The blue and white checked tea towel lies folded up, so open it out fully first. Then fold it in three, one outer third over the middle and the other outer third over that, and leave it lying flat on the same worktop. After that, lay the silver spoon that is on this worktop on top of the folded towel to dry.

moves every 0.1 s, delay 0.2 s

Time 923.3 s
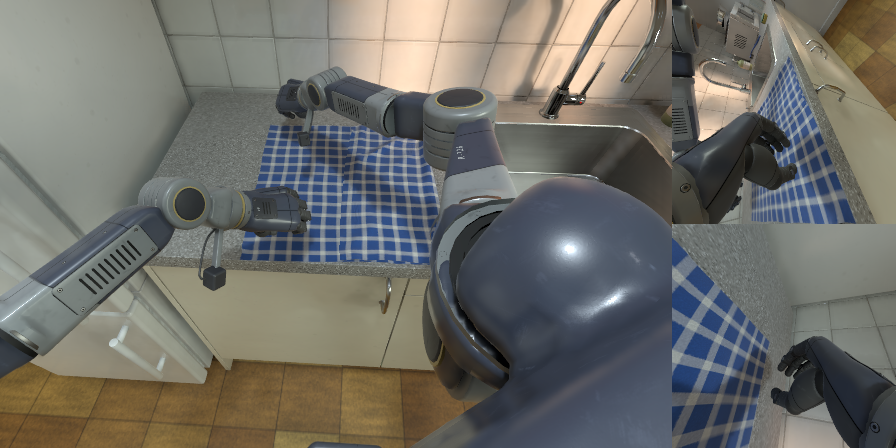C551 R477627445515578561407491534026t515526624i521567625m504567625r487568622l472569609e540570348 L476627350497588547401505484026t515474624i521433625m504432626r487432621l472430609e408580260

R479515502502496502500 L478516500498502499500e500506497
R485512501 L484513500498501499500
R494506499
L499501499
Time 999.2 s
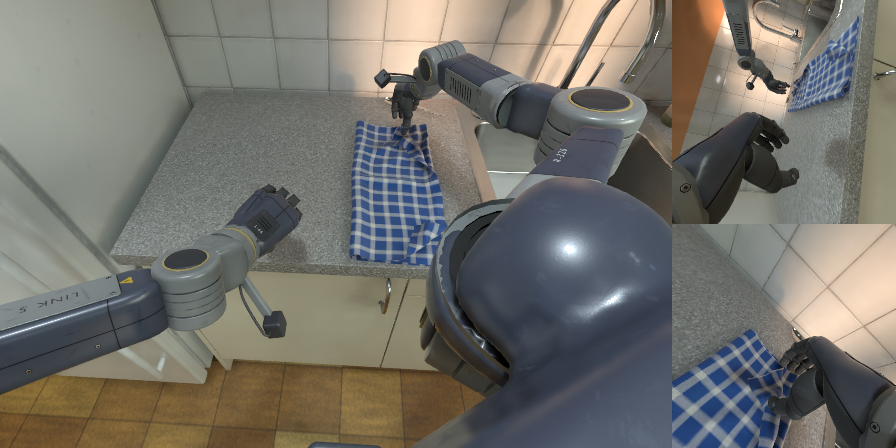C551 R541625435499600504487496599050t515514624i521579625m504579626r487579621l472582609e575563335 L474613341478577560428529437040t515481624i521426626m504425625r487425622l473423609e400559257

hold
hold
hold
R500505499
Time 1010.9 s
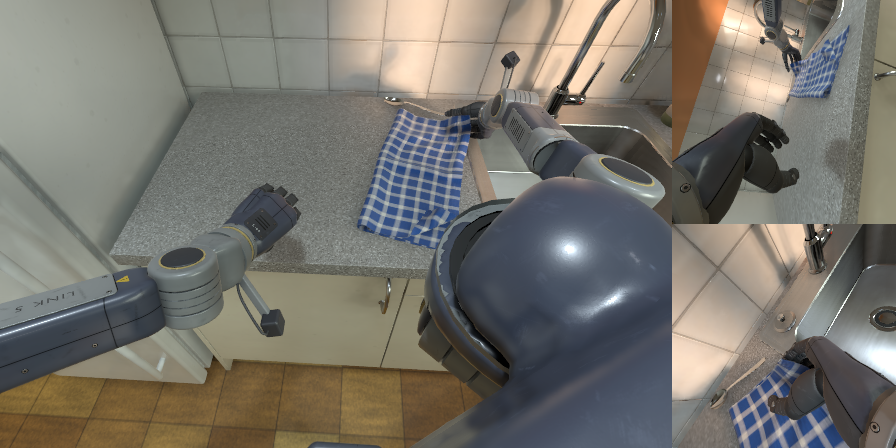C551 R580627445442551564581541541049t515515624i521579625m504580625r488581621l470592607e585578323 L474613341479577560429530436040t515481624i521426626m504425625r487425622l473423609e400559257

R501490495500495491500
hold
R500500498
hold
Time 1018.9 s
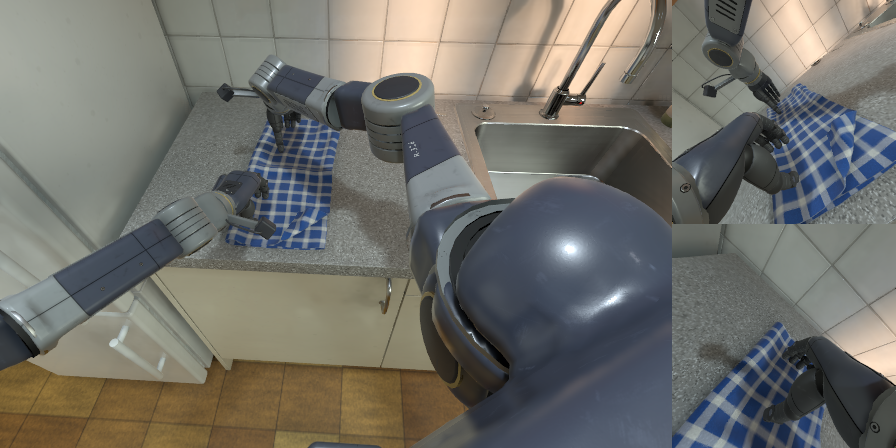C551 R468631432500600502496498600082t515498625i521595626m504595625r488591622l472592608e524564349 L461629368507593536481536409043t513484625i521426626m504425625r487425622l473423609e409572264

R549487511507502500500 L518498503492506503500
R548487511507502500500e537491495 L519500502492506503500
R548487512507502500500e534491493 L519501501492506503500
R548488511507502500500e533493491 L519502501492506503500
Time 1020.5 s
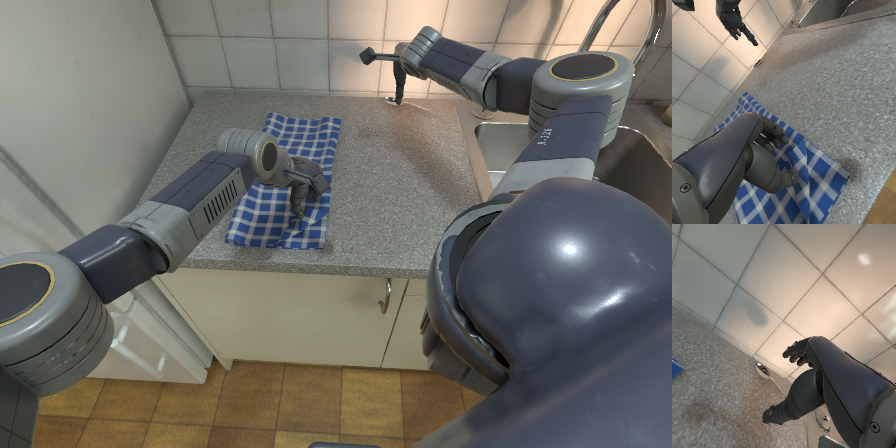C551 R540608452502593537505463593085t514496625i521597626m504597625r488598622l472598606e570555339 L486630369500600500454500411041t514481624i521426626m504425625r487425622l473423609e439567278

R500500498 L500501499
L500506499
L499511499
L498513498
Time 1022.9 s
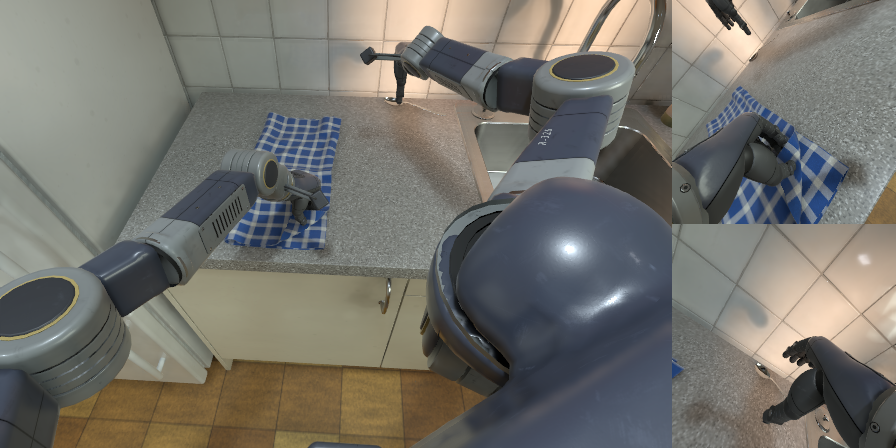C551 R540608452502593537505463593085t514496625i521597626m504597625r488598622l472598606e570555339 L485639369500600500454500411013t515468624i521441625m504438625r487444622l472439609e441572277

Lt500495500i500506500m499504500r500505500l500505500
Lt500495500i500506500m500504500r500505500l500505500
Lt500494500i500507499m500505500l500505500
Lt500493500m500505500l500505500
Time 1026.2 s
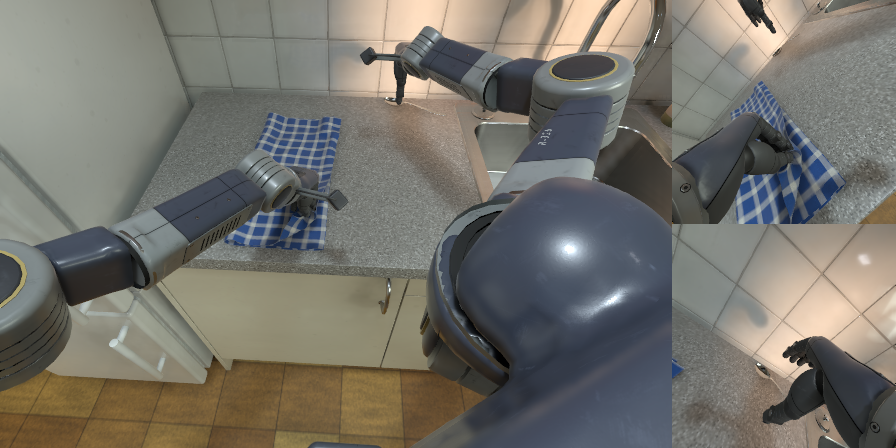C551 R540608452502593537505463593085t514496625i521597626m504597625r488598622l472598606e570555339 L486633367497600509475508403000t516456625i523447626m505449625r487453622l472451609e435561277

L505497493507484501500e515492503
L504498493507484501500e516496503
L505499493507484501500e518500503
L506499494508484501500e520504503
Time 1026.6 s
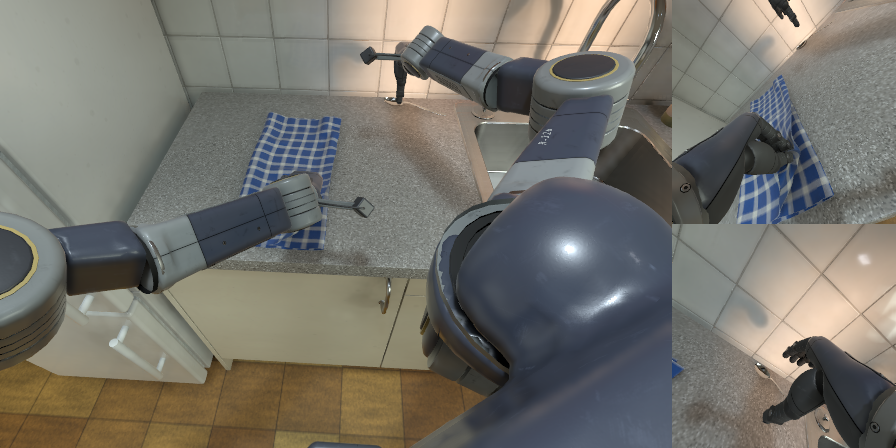C551 R540608452502593537505463593085t514496625i521597626m504597625r488598622l472598606e570555339 L488631365492598519497519402000t516456625i523447627m505449625r487453622l472451609e439554278

L506501493508484501500e524504503
L505502493507484501500
L505502493507484501500
L505503493507484502500
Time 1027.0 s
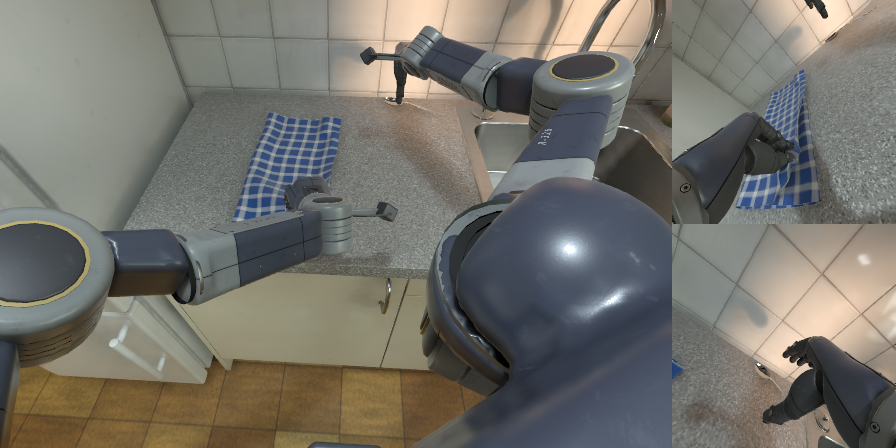C551 R540608452502593537505463593085t514496625i521597626m504597625r488598622l472598606e570555339 L490631363485595527520530407000t516455625i523447627m505449625r487453622l472451609e448555279

L506504494507484502500
L506504494507484501500
L506505494507485501500e528524496
L505506494507485502500
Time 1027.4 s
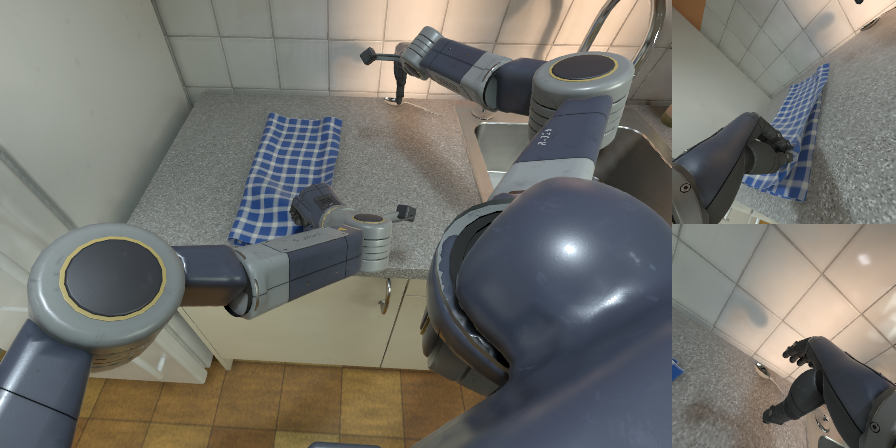C551 R540608452502593537505463593085t514496625i521597626m504597625r488598622l472598606e570555339 L491631361477592532538539416000t516455625i523447627m505450625r487453622l472451609e459560279

L505508494507484502500
L505508495507485501500
L503505496505491501500
hold
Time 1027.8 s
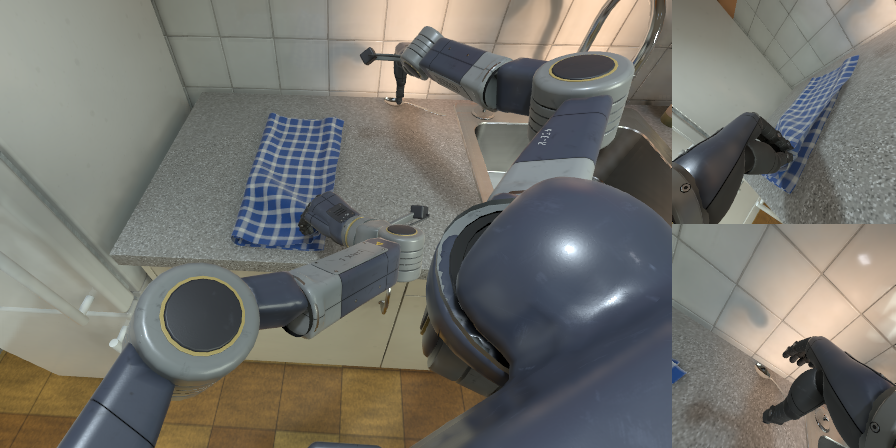C551 R540608452502593537505463593085t514496625i521597626m504597625r488598622l472598606e570555339 L493633359467588535556548432000t516455624i523447627m505450625r487453622l472451609e473571276

hold
hold
hold
hold
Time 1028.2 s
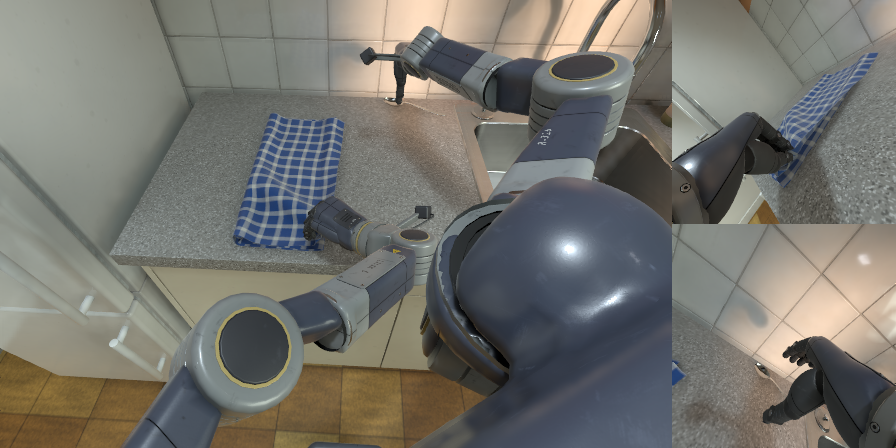C551 R540608452502593537505463593085t514496625i521597626m504597625r488598622l472598606e570555339 L494635358462585535562552442000t516455624i523447627m505450625r487453622l472451609e479575273

L499501499
L498502500
L497502501
L498502500
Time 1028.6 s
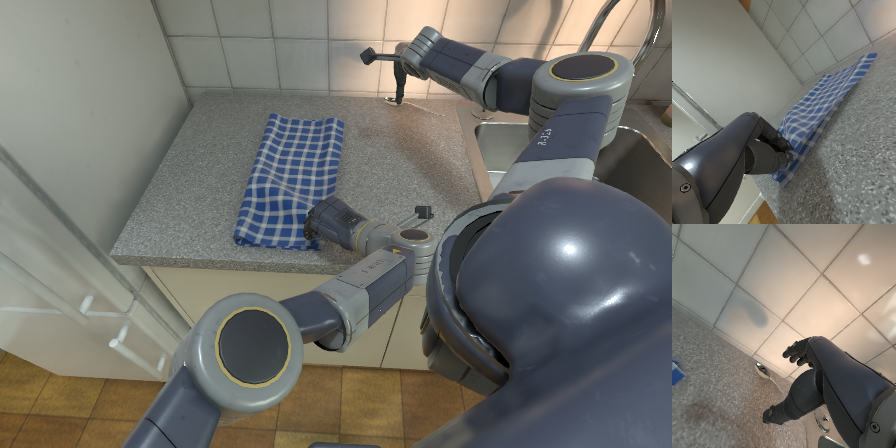C551 R540608452502593537505463593085t514496625i521597626m504597625r488598622l472598606e570555339 L494635358462585536562552441000t516455624i523447627m505450625r487453622l472451609e479575273

hold
hold
hold
hold
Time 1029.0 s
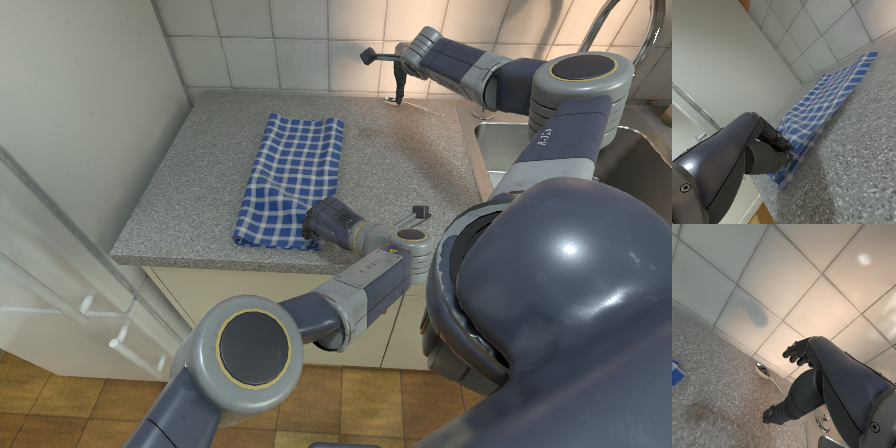C551 R540608452502593537505463593085t514496625i521597626m504597625r488598622l472598606e570555339 L493636359462585536562552441000t516455624i523447627m505450625r487453622l472451609e479575273

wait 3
Lt503471484i496520491m500506496r500498500l500498500
Lt501490494i498505497m500496499r500493500l499490501
Lt499514500i499489500m500485501r499482501l499480501
Lt499522500i498483499m500481501r500482500l500478500
Lt500525501i498482499m500482501r501488500l501486499
Lt500514500i499489499m500491500r501491499l501493499
Lt500504500i500497500m500497500
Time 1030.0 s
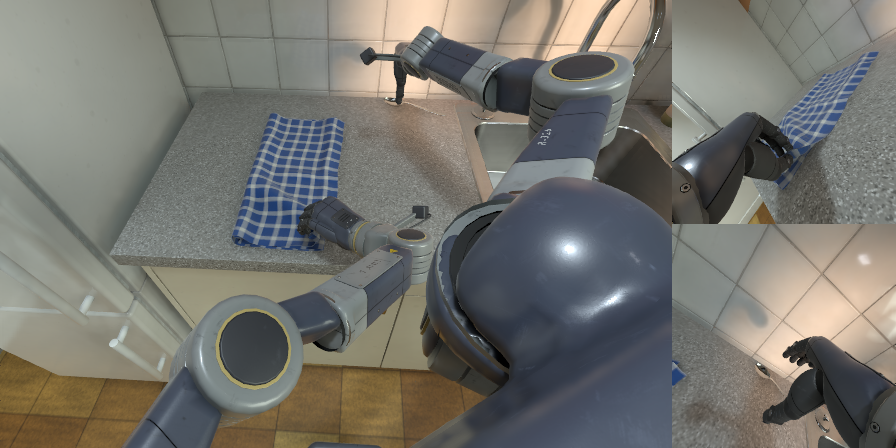C551 R540608452502593537505463593085t514496625i521597626m504597625r488598622l472598606e570555339 L493636359462585536562552441011t515464624i522439626m504438625r487438622l471434610e479575273

Lm500501500
L500500498
Li500501500
L500499498
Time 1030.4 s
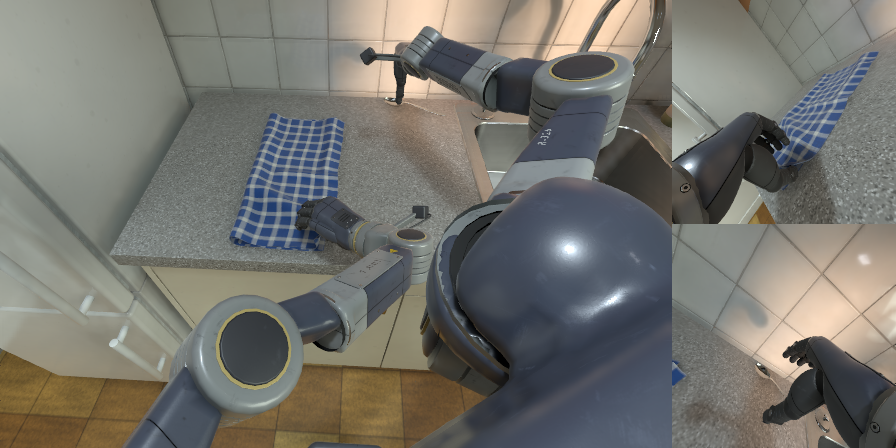C551 R540608452502593537505463593085t514496625i521597626m504597625r488598622l472598606e570555339 L493636359462585535562552441033t515477624i521429626m504430625r487430621l472427609e479575273

L500499498
L500499498
L500499498
hold
L500500498
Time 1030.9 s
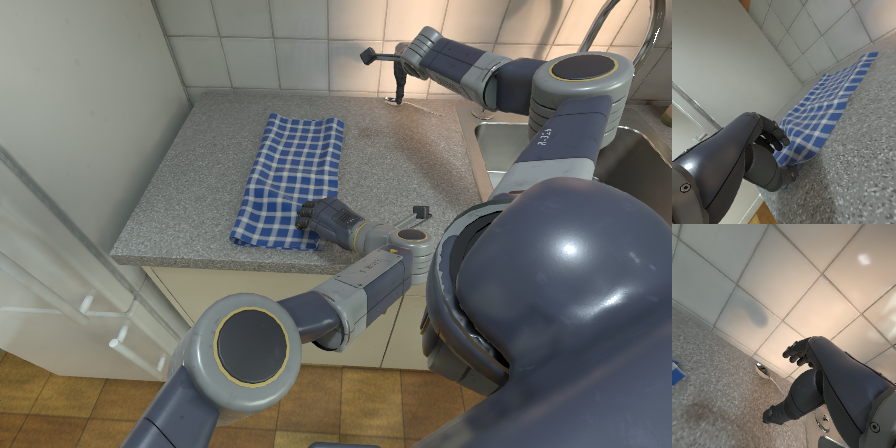C551 R540608452502593537505463593085t514496625i521597626m504597625r488598622l472598606e570555339 L493635359462585536562552441032t515477624i521430626m504430625r487430621l472427609e479575273

L501500498
hold
hold
hold
hold
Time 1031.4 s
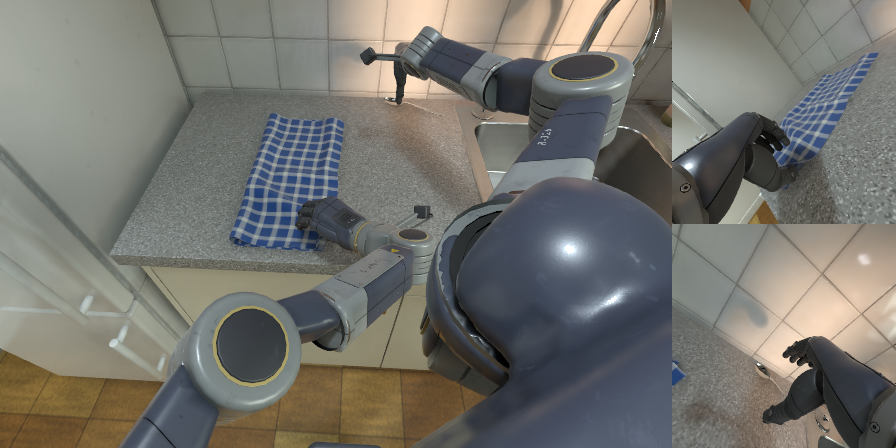C551 R540608452502593537505463593085t514496625i521597626m504597625r488598622l472598606e570555339 L494635359462585536562552441032t515477624i521430626m504430625r487430621l472427609e479575273

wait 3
L501500497
L506499490
L512498482
L517494473500502500500
L519490466499505501500e492480507
L514485465498510504500
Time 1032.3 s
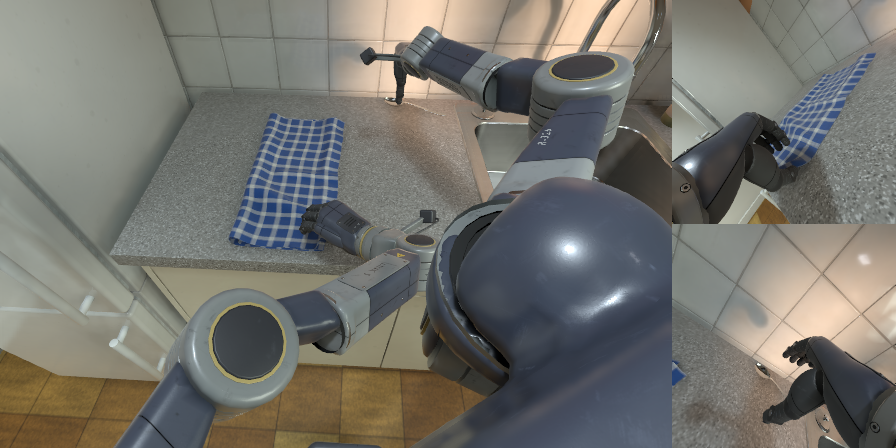C551 R540608452502593537505463593085t514496625i521597626m504597625r488598622l472598606e570555339 L496635356462585536562552441032t515477624i521430626m504430625r487430621l472427609e478574273

L506482467497514506500
L498480473497516506500
L492479480497517507500
L488481487496517507500e470469503
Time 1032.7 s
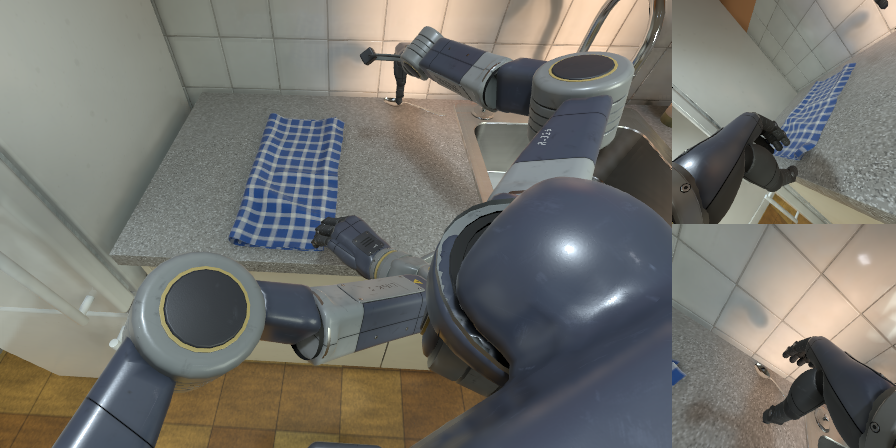C551 R540608452502593537505463593085t514496625i521597626m504597625r488598622l472598606e569555339 L502629342463585538553553434032t515477624i521430626m504430625r487430621l472427609e471563277

L485483492496517507500e469468500
L482483495497517507500
L481483497497517507500
L481483497497517506500
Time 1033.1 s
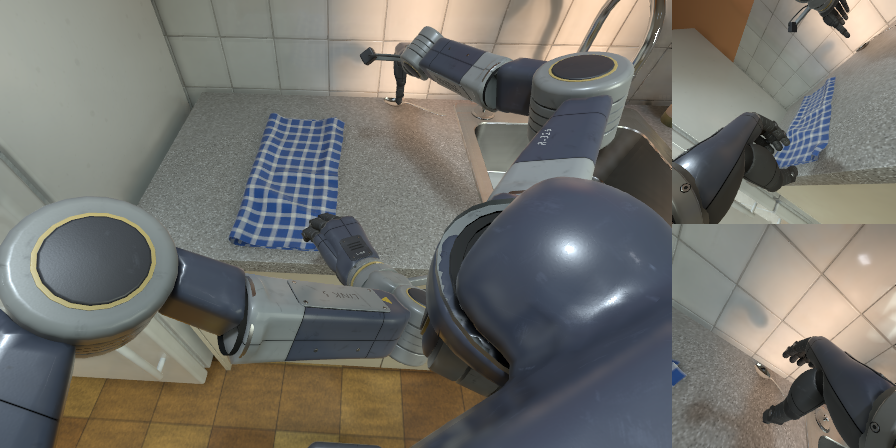C551 R540608452502593537505463593085t514496625i521597626m504597625r488598622l472598606e570555339 L498619335466583544525553419032t515477624i521430626m504430625r487430621l472427609e457550279

L481483497497517506500e457479490
L481483497497517507500e455485488
L481483497497517507500e453490485
L481483497497517506500e451493481
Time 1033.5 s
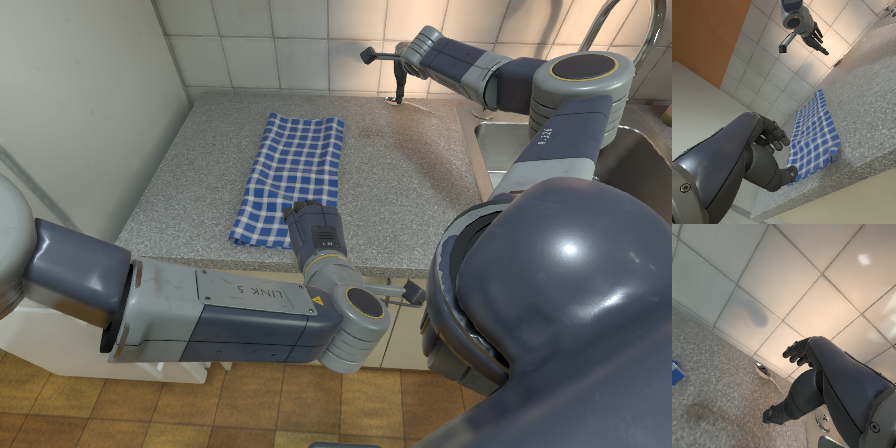C551 R540608452502593537505463593085t514496625i521597626m504597625r488598622l472598606e570555339 L490612334470582549498551414032t515477624i521430626m504430625r487430621l472427609e441539276

L480483497497517506500e453489476
L480483497497517506500e457490473
L481483497497517506500e458494471
L481483497497518506500e461496469
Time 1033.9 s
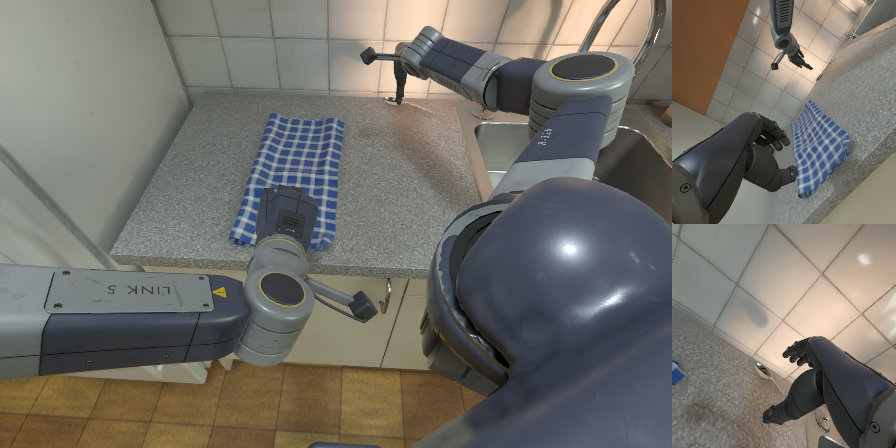C551 R540608452502593537505463593085t514496625i521597626m504597625r488598622l472598606e570555339 L483605334474581552474546415032t515477624i521430626m504430625r487430621l472427609e421534267

L482484497498516506500e468495470
L489490498499510503500e482497481
Le494500494
hold
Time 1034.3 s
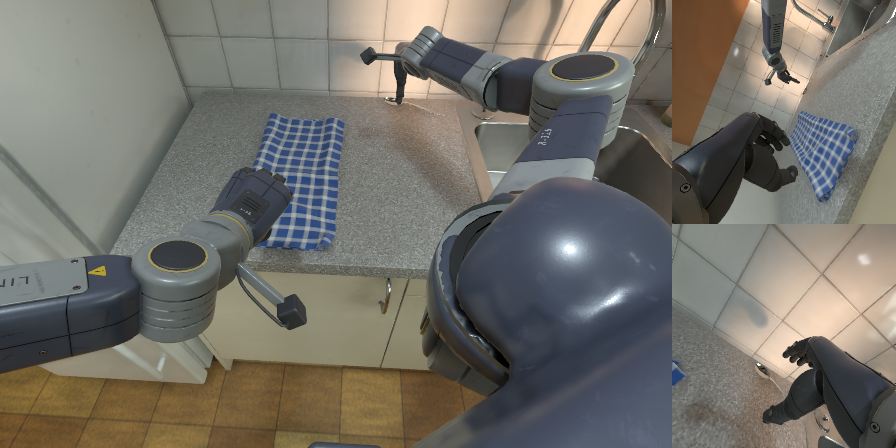C551 R540608452502593537505463593085t514496625i521597626m504597625r488598622l472598606e570555339 L475597333480582554448538423032t515477624i521430626m504430625r487430621l472427609e404532254

hold
hold
hold
Rt514485496i500507499m500513499r499511498l498509495 L500500498
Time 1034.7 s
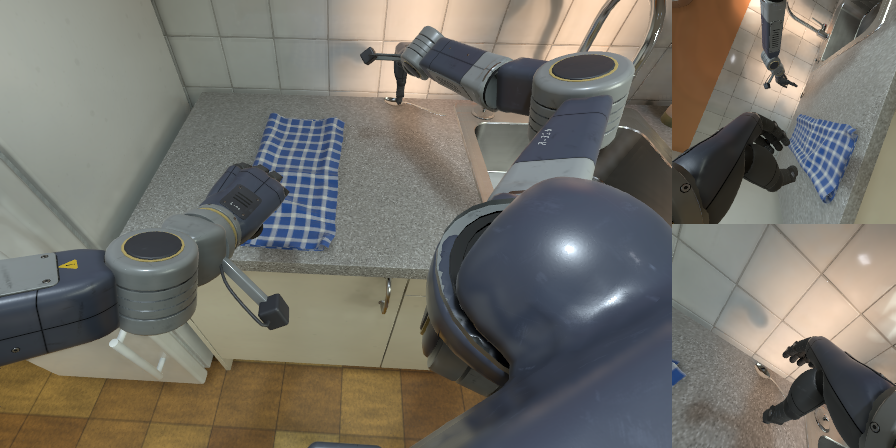C551 R540608452502593537505463593085t514496625i521597626m504597625r488598622l472598606e570555339 L473596333482582555443537426032t515477624i521430626m504430625r487430621l472427609e403532253

Rt513477492m501515498r498515496l497506497
Rt514478491i501508498m501515497r498514496l497506497
Rt514486492i501507497m500515496r498514495l497505497
Rm500515495r499514494
Rt512498496m500513495r499513494l499504497
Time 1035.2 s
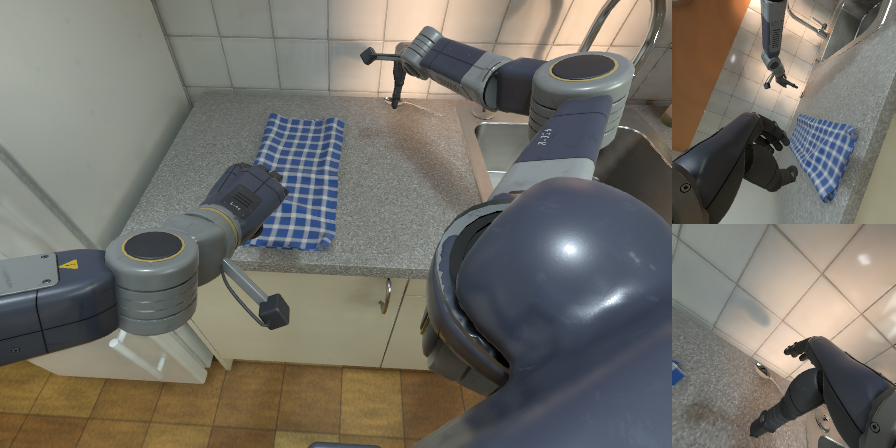C551 R540608452502593537505463593096t528476618i521605625m504611624r486611619l470605602e570555339 L473595333482582555443537426032t515477624i521430626m504430625r487430621l472427609e403532253

Rt514497495m500509497r499510495l499504497
Rt513498495m500506498r499507496l499504497
Rt510499497m500505499r499506497
Rt512498494m500505498r500504497l499504497
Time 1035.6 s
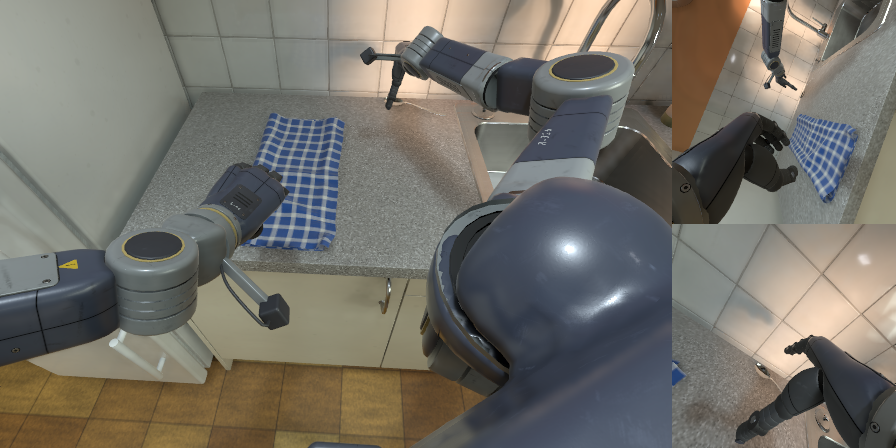C551 R540608452502593537505463593096t544471613i521606624m504627618r485627612l468608600e570555339 L473595333482582555443537426032t515477624i521430626m504430625r487430621l472427609e403532253

Rt512499494m500505498r500503498l499504497
Rt513499492m500505498l499504496
Rt513501493m500504498l498504496 L500501498
R500504499t511501494m500504498e500505500 L500505498e500504500
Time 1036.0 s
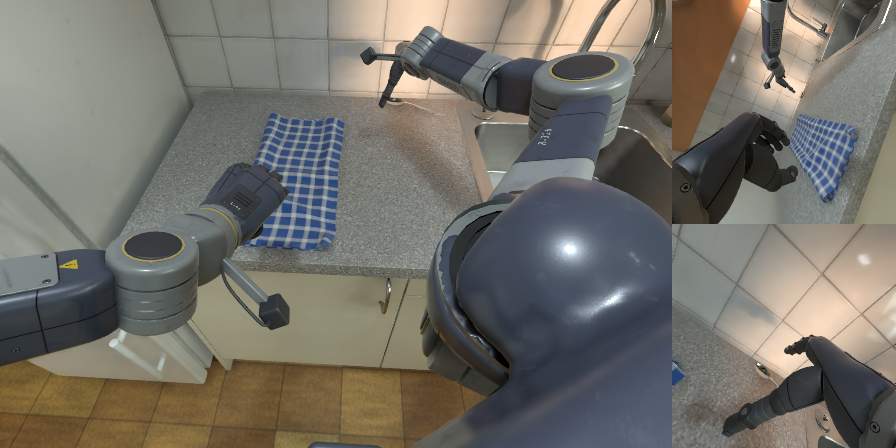C551 R540608452502593537505463593096t557473610i521606624m504633617r484633609l467613596e570555339 L473595333482582555443537426032t515477624i521430626m504430625r487430621l472427609e403532253

R500511499e500512500 L500512498e500511500
R500519498t509502495l499504496e500518500 L500519499e500519500
R500524498t511503493e500523500 L500525499e499525501
R500525499t511503492e499524501 L500526499e499526501
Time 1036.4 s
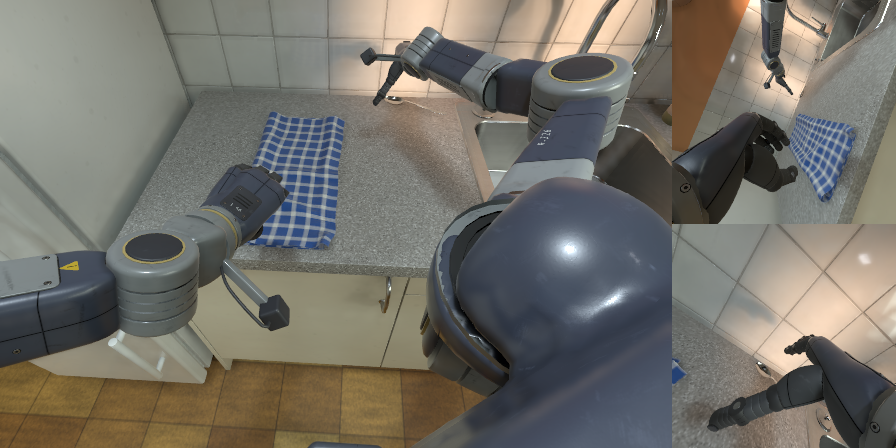C551 R540609453502593537505463593096t574473601i521606624m504639614r484634608l466615594e570555339 L473596333482582555443537426032t515477624i521430626m504430625r487430621l472427609e403532253

R500524499t511503491e499524501 L500525498e499525501
R500521498t508502493l499502498e500522500 L500522498e500521500
R500520498t506502495e500521500 L500520499e500520500
R500519499t505502495e499520500 L500520499e500520500
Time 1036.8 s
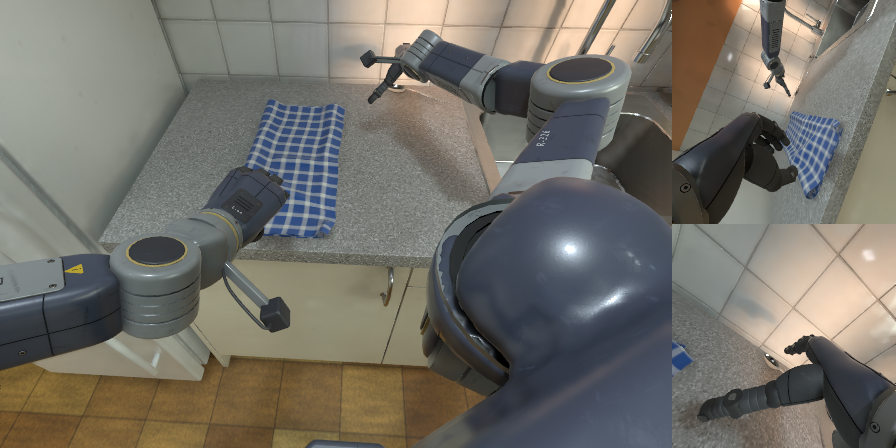C551 R540610453502593537505463593096t586477592i521606624m504639614r484634608l466618592e570556339 L473597333482582555443537426032t515477624i521430626m504430625r487430621l472427609e402533253

R500520499t506502495l500499500e499520501 L500520499e500520500
R500519499e500519500 L500519498e500519499
R500514498t505501495l500500499e500517500 L500515498e501514498
R500506498t508501489l499503497e500510500 Le502507498
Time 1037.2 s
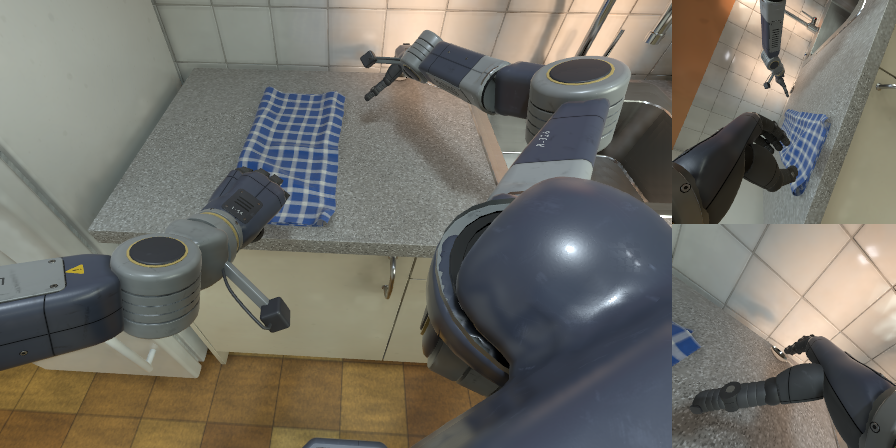C551 R540610453502593537505463593096t593479586i521606624m504639614r484634608l465619590e570557339 L473597333482582555443537426032t515477624i521430626m504430625r487430621l472427609e402535253

Rt509502486
Rt509503486
Rt508503487l500500499 L500502499
Rt505503492
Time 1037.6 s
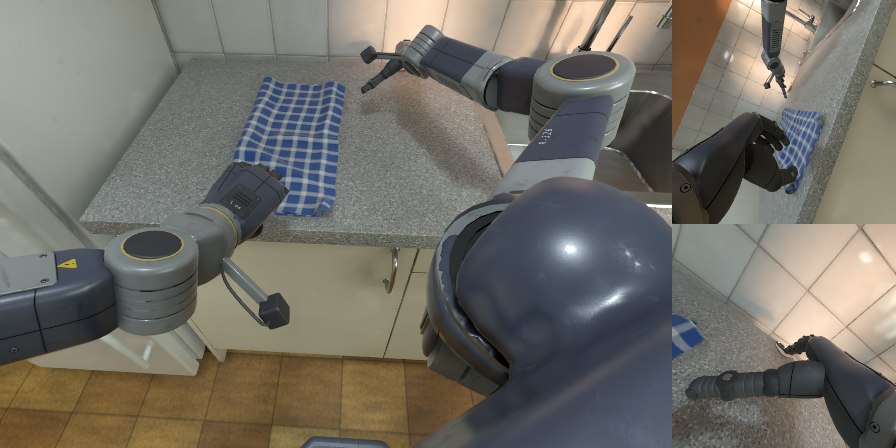C551 R540608452502593537505463593096t604485577i521606624m504639614r484634608l465618591e570555339 L473595333482582555443537426032t515477624i521430626m504430625r487430621l472427609e403531253

R500501499t505503491
R501501503501501500500t505503487l499502498
R503501509503501500500t505504488l499503497
R503502514504502500500t505505488
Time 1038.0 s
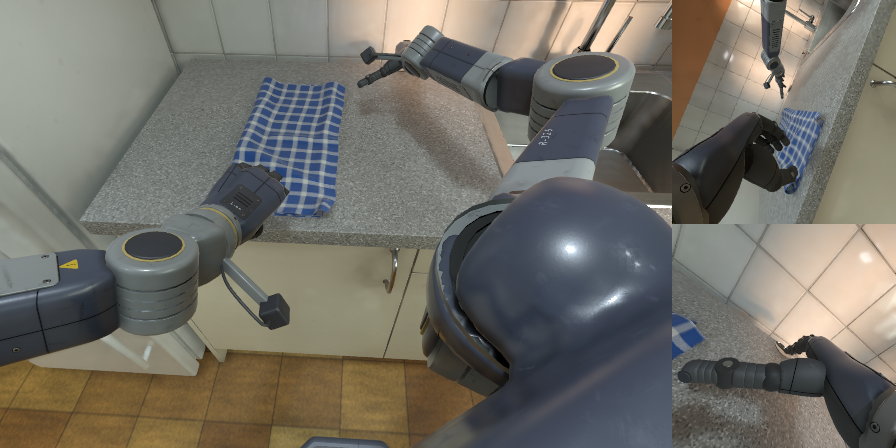C551 R540608452502593537505463593096t612490564i521606624m504639614r484634608l466616593e570555339 L473596333482582555443537426032t515477624i521430626m504430625r487430621l472427609e403532253

R504503515504502501500l500500499
R504502515504502501500t503504491l500499501
R505502514504502501500t503506487
R503503513504502500500t503506486
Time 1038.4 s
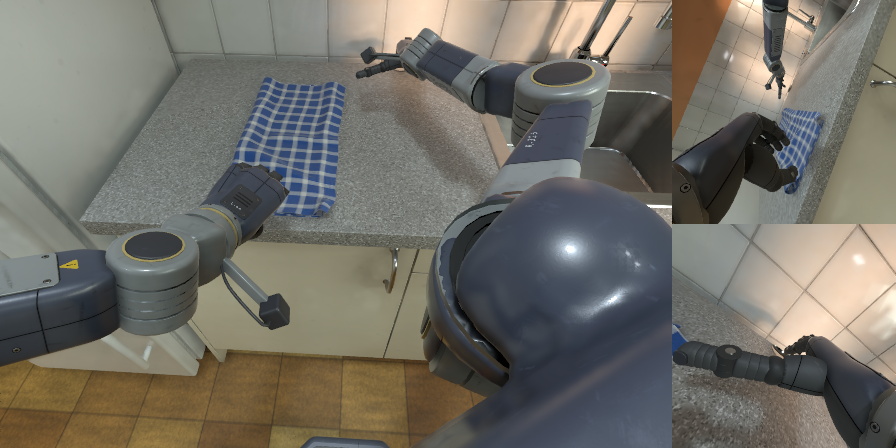C551 R541609458502591541508459591096t619496550i521606624m504639614r484634608l465619591e566558341 L473596333482582555443537426032t515477624i521430626m504430625r487430621l472427609e403532253

R503505511503502500500
R502507510
R502509508501500500500
R501510507
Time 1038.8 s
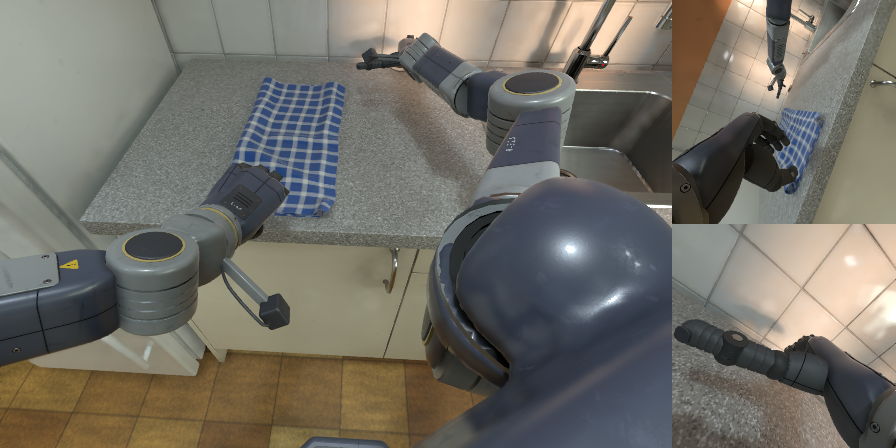C551 R543610464503589545510455589096t622502536i522606624m504639614r484634608l465618591e560563344 L473596333482582555443537426032t515477624i521430626m504430625r487430621l472427609e403532253

R502510506
R501508503
hold
L500500498
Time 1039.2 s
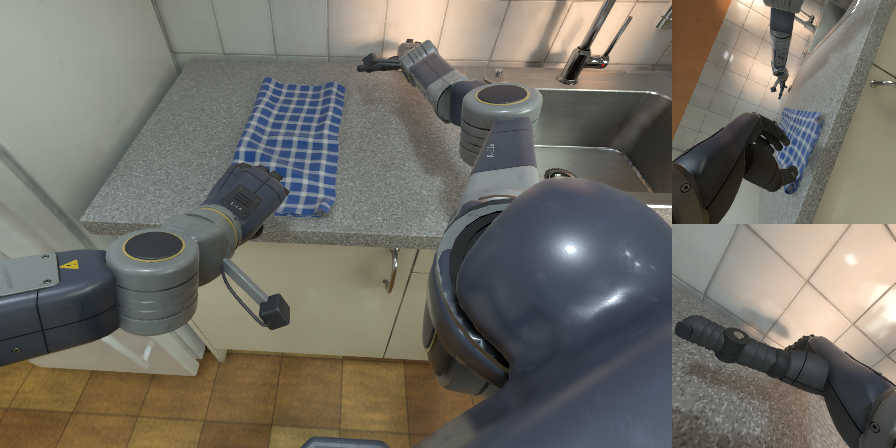C551 R544615469503589546511454588096t622503534i522606624m504639614r484634608l465618591e553568346 L473596333482582555443537426032t515477624i521430626m504430625r487430621l472427609e403532253

hold
hold
hold
R500502499
R501505498
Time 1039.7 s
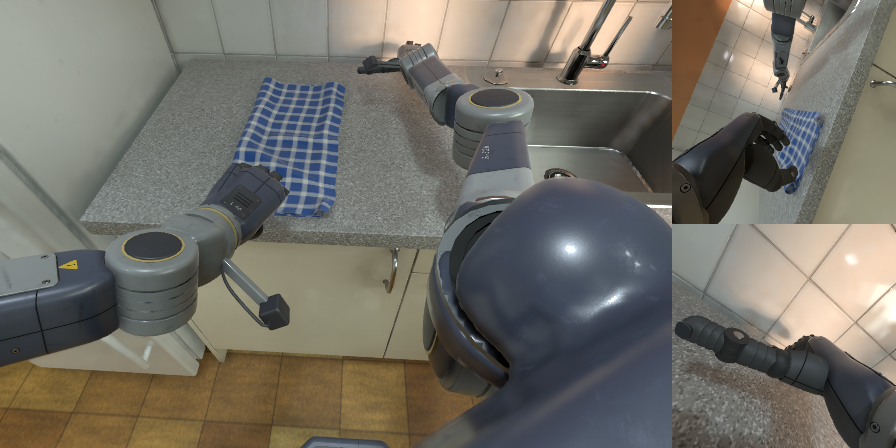C551 R544616469503589546511454588096t622503534i522606624m504639614r484634608l465618591e552569346 L473595333482582555443537426032t515477624i521430626m504430625r487430621l472427609e403532253

R501507498
R501507498
R500507498
R501507498
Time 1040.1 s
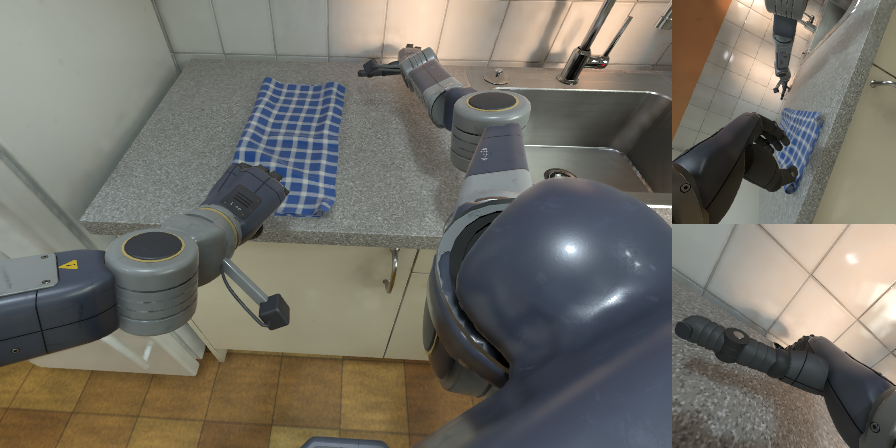C551 R544618469503589546511454588096t622503534i522606624m504639614r484634608l465618591e552570346 L473595333482582555443537426032t515477624i521430626m504430625r487430621l472427609e403532253

hold
hold
Ri500506497
hold
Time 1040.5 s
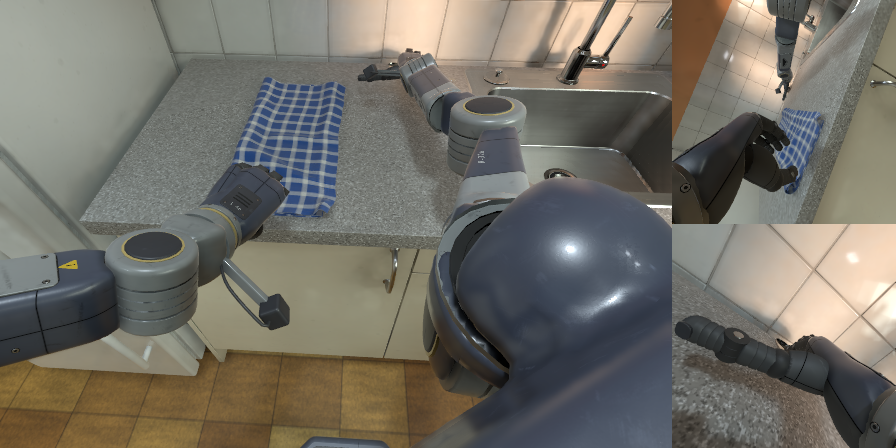C551 R544620469503589546511454588096t622503534i522607624m504639614r484634608l465618591e551571346 L473595333482582555443537426032t515477624i521430626m504430625r487430621l472427609e403532253

Ri500504498
R499499496
R499499492i500502499e513490498
R500500490e515488497
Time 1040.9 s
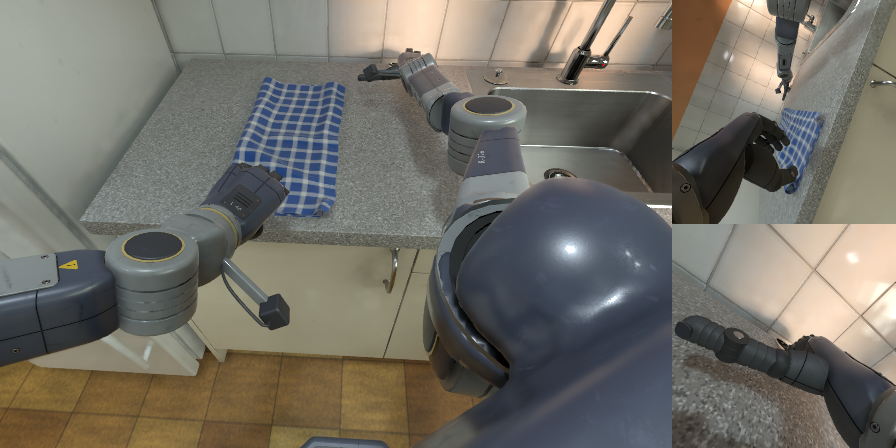C551 R544620468503589546511454588096t622503534i521608623m504639614r484634608l465618591e551571346 L473595333482582555443537426032t515477624i521430626m504430625r487430621l472427609e403532253

R500501490
R499500490
R499500489
R499500488
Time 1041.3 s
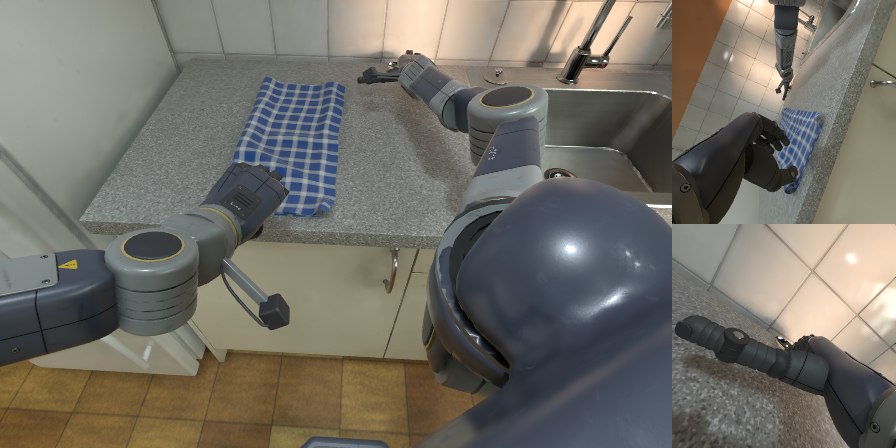C551 R544620465503589546511454588096t622503534i521607624m504639614r484634608l465618591e557567345 L473595333482582555443537426032t515477624i521430626m504430625r487430621l472427609e403532253

R500500489i500505498
R500500489i501506497
R499500490
R499499493i500502499
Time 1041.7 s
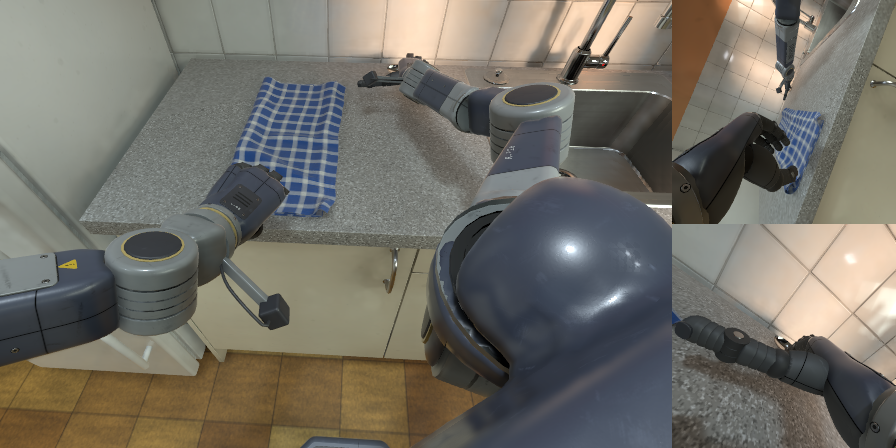C551 R544620461503589546511454588096t622503534i521609623m504639614r484634608l465618591e562565343 L473595333482582555443537426032t515477624i521430626m504430625r487430621l472427609e403532253

Ri500501499
hold
hold
Ri500503499
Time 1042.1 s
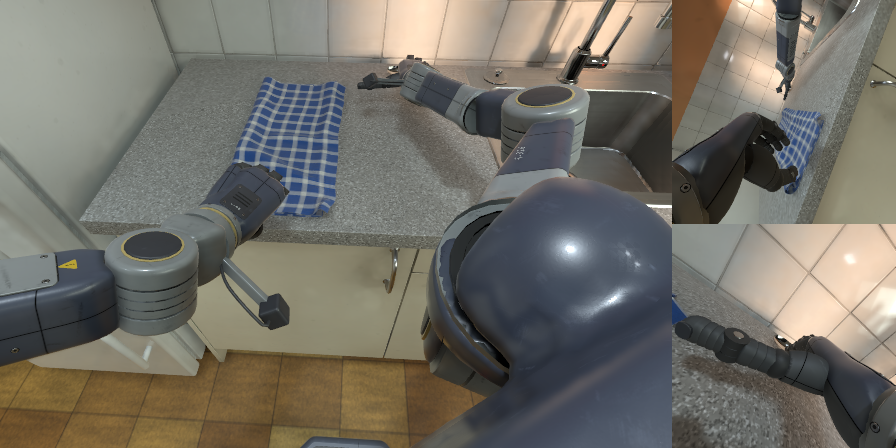C551 R544620459503589546511454588096t622503534i521608623m504639614r484634608l465618591e566565341 L473595333482582555443537426032t515477624i521430626m504430625r487430621l472427609e403532253

hold
hold
hold
R500500495499500500500
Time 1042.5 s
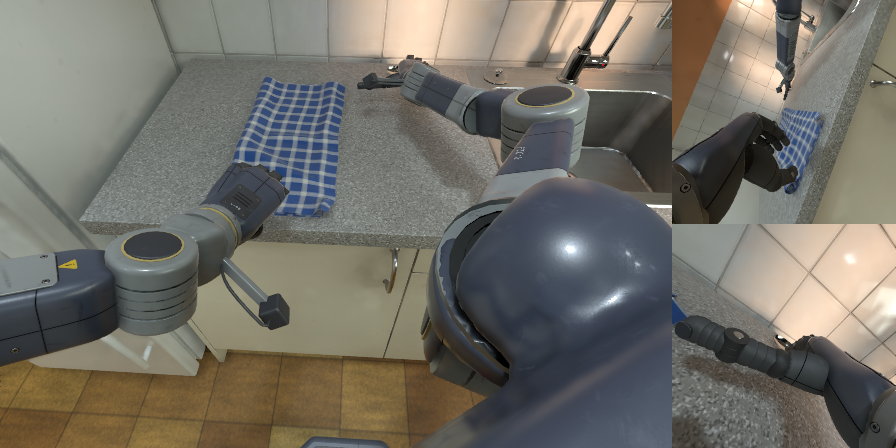C551 R544620459503589546511454588096t622503534i521609623m504639614r484634608l465618591e566565341 L473595333482582555443537426032t515477624i521430626m504430625r487430621l472427609e403532253

R499499491498500500500e505493498
R499498487498500501500e509491496
R499498485497500501500
R500498484496500500500
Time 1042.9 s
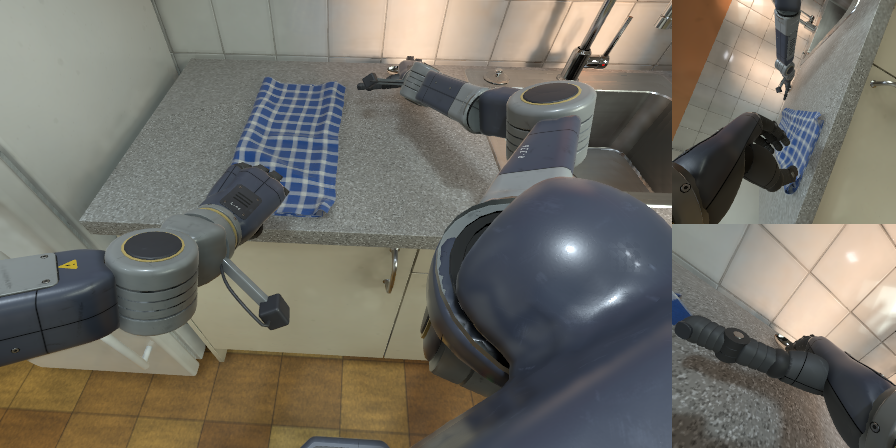C551 R543620457503589545511455589096t622503534i522611622m504639614r484634608l465618591e567564340 L473595333482582555443537426032t515477624i521430626m504430625r487430621l472427609e403532253

R499498483496500500500
R498498483496500501500
R499497484496500501500
R499497484496500500500
